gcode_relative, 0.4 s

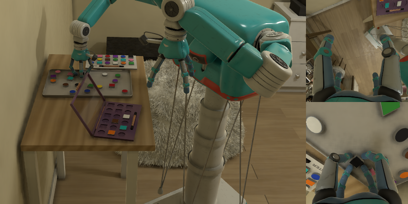R 385 -501 18, 0 0 -100, 91 -42 0, 33, tips 0 -23 124, 23 0 123, 0 23 123, -23 0 123. L 432 243 359, 0 0 -100, 0 -100 0, 126, tips 0 73 123, 73 0 123, 0 -73 123, -73 0 123. Base. Camera 1069 1075 911, -49 -70 -52, -84 54 6

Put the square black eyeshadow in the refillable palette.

T1 G91 G1 X0.0 Y0.6 Z-1.8 A0.0 B0.0 C0.0 S21.9
T1 M100 (thumb) 0.0 6.1 -0.1
T1 M100 (index) -4.7 0.0 -0.1
T1 M100 (middle) 0.0 -5.4 -0.1
T1 M100 (ring) 4.6 0.0 -0.1
